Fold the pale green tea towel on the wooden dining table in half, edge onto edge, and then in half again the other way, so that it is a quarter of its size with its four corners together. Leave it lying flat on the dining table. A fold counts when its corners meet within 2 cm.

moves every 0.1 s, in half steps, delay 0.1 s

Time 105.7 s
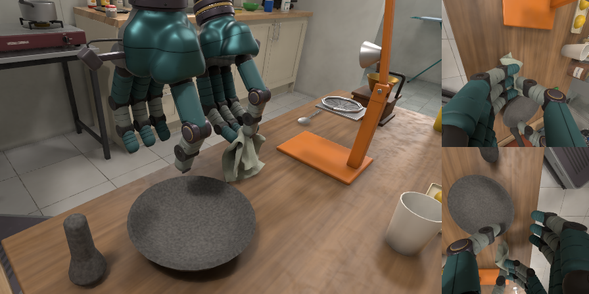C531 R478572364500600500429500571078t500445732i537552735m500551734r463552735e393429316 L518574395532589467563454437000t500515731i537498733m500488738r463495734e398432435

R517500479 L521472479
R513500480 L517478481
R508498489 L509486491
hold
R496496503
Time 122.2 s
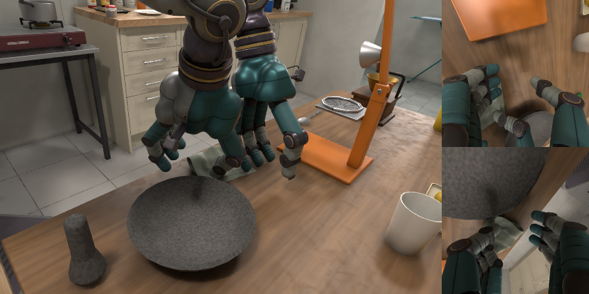C531 R490593385492594532407482531078t500446732i537552735m500551734r463552735e404467310 L535591386525594478546468417078t500555732i537448734m500448735r463449734e407472419

L505500509r500498501
L505498509
L507498509
L507498509
L505500507r500497500
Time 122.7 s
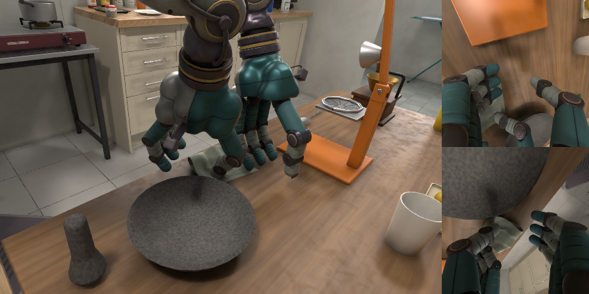C531 R490593385492594532407482531078t500445732i537552735m500551734r463552735e404467310 L536591388525594478546468417078t500555732i537448734m500448735r463449735e408476421

L505500507
Lr500497500
Lr500496501
hold
hold
L498490502r500496501
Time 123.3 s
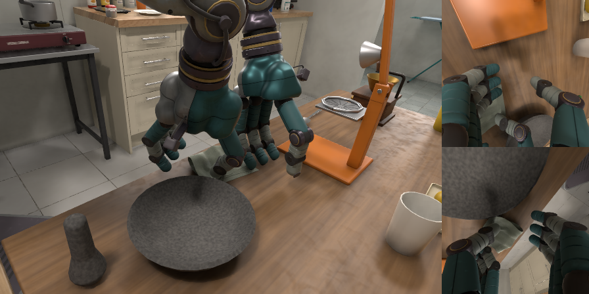C531 R490593385492594532407482531079t500444732i537552735m500551734r463552735e404467310 L538591389525594478546468417078t500555732i537448734m500448735r463449734e408480422

Rt500497500 L497484505
L492474511
L485466519r500501500
L481464531r500502499
Rt500497501 L478470540
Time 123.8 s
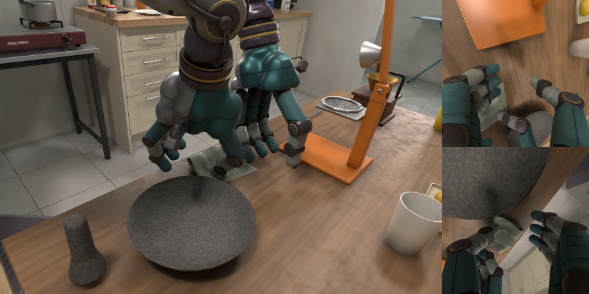C531 R490593385492594532407482531078t500445731i537552735m500551734r463552735e404466310 L537586392526594478546467417078t500555732i537448734m500448735r463446735e408471422

L480480538
L484488529
L490494516
L495496505500500502500
Rt500498501
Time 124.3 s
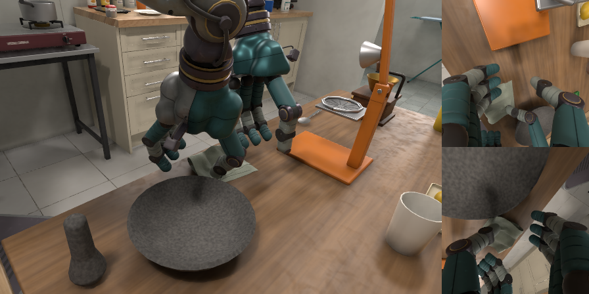C531 R490593385492594532407482531078t500445732i537552735m500551734r463552735e404467310 L533583399526594477546467417078t500555732i537448734m500448735r463448734e406459426

hold
L498498500
R496496499 L501500494498500502500
R496488499 L503502483
R500482498 L506506471498500502500
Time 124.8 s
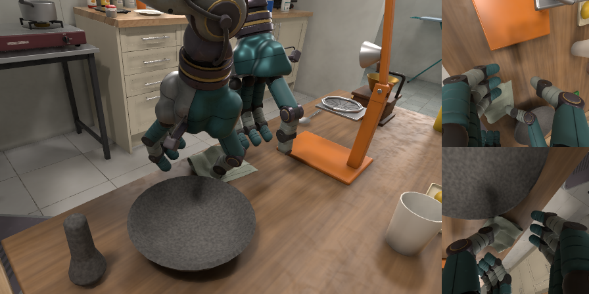C531 R490593384492594532407481531079t500444732i537552735m500551734r463552735e404466310 L534583398525594477546468417078t500555732i537448734m500448735r463448734e407461426

R505478495 L504508463
R511484492t500501500 L502512461
R513494490t500502499 L503514465
R511504494 L502516475
R508510497 L498516486
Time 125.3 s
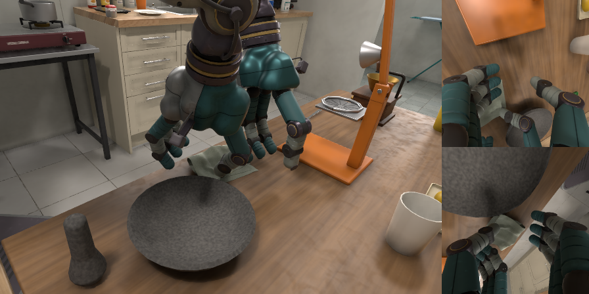C531 R493590382491594533407480531079t500444732i537552735m500551734r463552735e404467311 L536587388523594477547468417078t500555732i537448734m500448735r463448734e408472422

R500512500 L497512494
R498510500 L496508501
R498508502 L496506503
R498506500 L496504503
hold
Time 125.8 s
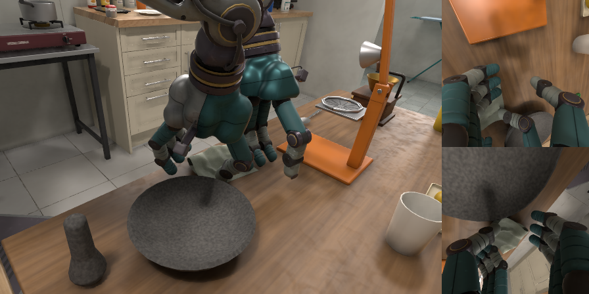C531 R494594382491594533407481531077t500446731i537552735m500551734r463552735e405470312 L536591387524594476546468417078t500555732i537448734m500448735r463448734e408477421

Rt500499501 Lr500500501
hold
Rt500498501
hold
L499500504
L501498506
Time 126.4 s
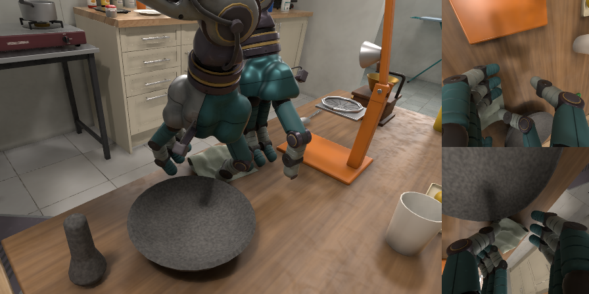C531 R494594382492594532407481531077t500447732i537552735m500551734r463552735e405469312 L536591387524594477546468417078t500555732i537448734m500448735r463449735e408477421

Rt500497501 L503498508r500498500
L505498507
L503498508
L501498508
L501498506r500498501
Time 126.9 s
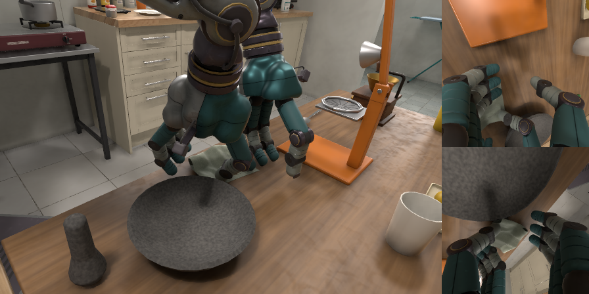C531 R494594382492594532407481531077t500446732i537552735m500551734r463552735e405469312 L538591388523594476547468418078t500555732i537448734m500448735r463449734e409483423

Rt500496501 L501496506r500497501
L499492504
L495484505
L490472512
L481464521r500500499
